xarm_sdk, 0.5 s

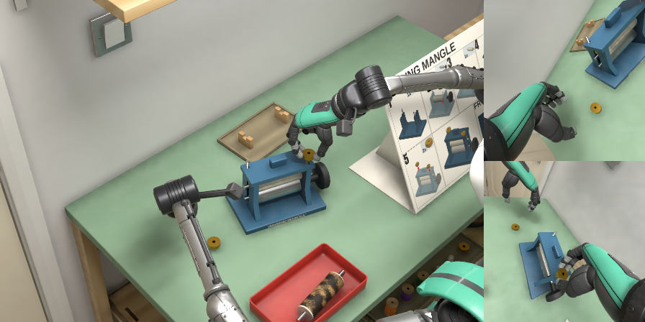R 561 40 970, 0 0 -100, 92 39 0, 19, tips 15 30 124, 23 63 125, 6 64 125, -10 43 56, -22 42 51. L 631 310 903, 0 0 -100, -82 57 0, 56, tips 15 -11 124, 21 -82 126, 4 -82 125, -13 -83 121, -28 -85 109. Base. Camera -108 850 1967, 52 -49 -70, -68 -74 1
right.set_servo_cartesian([561.2, 40.1, 969.6, 179.9, -0.1, 112.9])
right.set_gripper_position(167)
right.move_thumb(14.9, 29.6, 124.1)
right.move_index(23.4, 62.7, 124.9)
right.move_middle(5.7, 64.2, 125.5)
right.move_ring(-10.1, 43.2, 55.8)
right.move_little(-21.8, 41.6, 51.1)
left.set_servo_cartesian([631.4, 310.5, 902.8, 179.9, 0.0, -124.4])
left.set_gripper_position(497)
left.move_thumb(15.1, -11.0, 124.4)
left.move_index(21.3, -82.0, 125.6)
left.move_middle(4.0, -82.3, 125.3)
left.move_ring(-13.0, -82.5, 121.3)
left.move_little(-27.8, -84.8, 109.3)
base.move(0.0, 0.0, 0.0)

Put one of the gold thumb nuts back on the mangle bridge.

right.set_servo_cartesian([561.4, 39.6, 966.4, 179.9, -0.1, 112.9])
right.set_gripper_position(35)
right.move_thumb(14.6, 45.0, 119.1)
right.move_index(22.4, 55.8, 122.9)
right.move_middle(5.7, 53.2, 120.5)
right.move_ring(-10.0, 42.8, 55.7)
right.move_little(-21.4, 41.6, 51.1)
left.set_servo_cartesian([631.4, 310.4, 903.1, 179.9, 0.0, -124.4])
left.set_gripper_position(495)
left.move_thumb(15.2, -11.3, 124.5)
left.move_index(21.2, -81.8, 125.6)
left.move_middle(4.1, -82.3, 125.3)
left.move_ring(-13.0, -82.4, 121.3)
left.move_little(-27.9, -85.0, 109.3)
base.move(0.1, 0.0, 0.0)
